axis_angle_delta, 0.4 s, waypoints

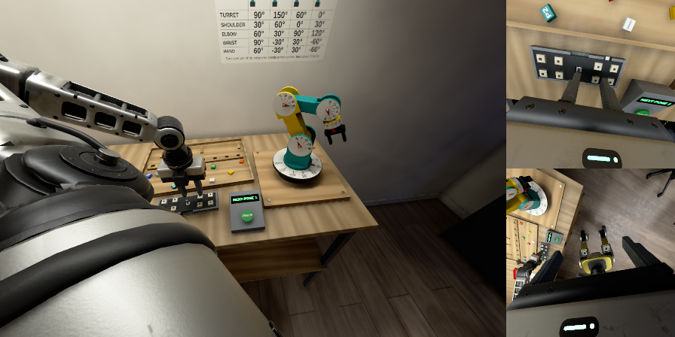R 401 -41 536, 0 0 -100, 0 -100 0, 110. L 200 425 72, 1 0 -100, 78 -63 0, 36. Base. Head 45 43. Camera 98 58 480, 52 52 -68, 71 -71 0

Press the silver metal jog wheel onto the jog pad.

right position: 0.0 0.1 0.0
left position: -1.8 12.7 0.1; rotation: 0.00 0.01 -1.00 26.1
base: 0.0 0.0 0.0
